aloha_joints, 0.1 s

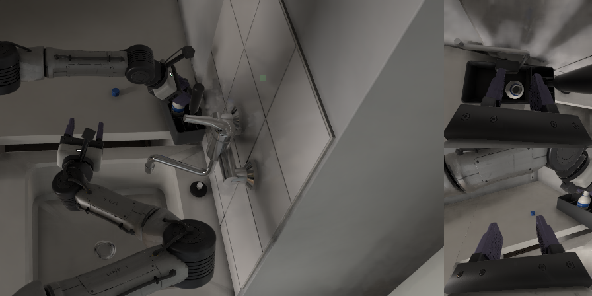R joints 85 19 -114 117 -27 -60 -68, 493 92 149, 73 69 -3, 69 -73 0, 56. L joints 75 14 -74 53 65 -43 8, 789 58 112, 63 -39 -67, -52 -85 0, 40. Torso joints 384. Base. Camera -37 -562 1239, 54 30 -78, 68 -70 20
[1.306, 0.243, -1.286, 0.922, 1.134, -0.754, 0.137, 0.43, 1.477, 0.331, -1.990, 2.039, -0.472, -1.047, -1.178, 0.60, 0.384, 0.000, 0.000, 0.000]

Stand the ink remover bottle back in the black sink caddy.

[1.328, 0.286, -1.324, 0.996, 1.138, -0.764, 0.192, 0.43, 1.480, 0.330, -1.988, 2.040, -0.468, -1.048, -1.180, 0.60, 0.383, 0.000, 0.000, 0.000]
